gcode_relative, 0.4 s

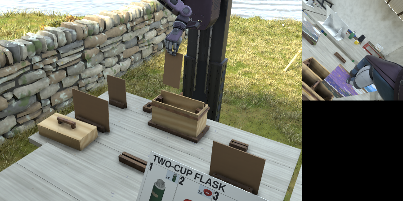R 442 43 378, 9 0 -100, 100 0 9, 0, tips 12 31 104, 16 42 105, 3 41 104, -11 40 102, -23 39 92. Base. Camera 1672 656 893, -75 -45 -49, -52 86 1

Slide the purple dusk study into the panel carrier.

G91 G1 X0.2 Y-0.8 Z0.0
M100 (index) -1.5 -6.0 -4.2
M100 (middle) 0.4 -0.9 -1.4
M100 (base) 0.0 0.3 0.0
